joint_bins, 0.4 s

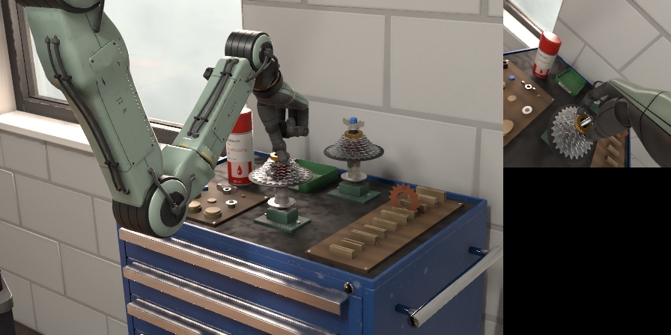R joints -26 13 119 3 -95 -3, 547 258 149, 0 0 -100, 87 50 1, 7, tips -1 38 149, 38 75 150, 8 53 84, -14 49 75. Torso joints 820. Base. Camera -190 -1109 656, 42 85 -33, 89 -46 -5

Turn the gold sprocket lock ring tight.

128 128 128 128 128 128 9 136 125 126 120 131 127 128 128 128 128 128 128 128 128 128 128
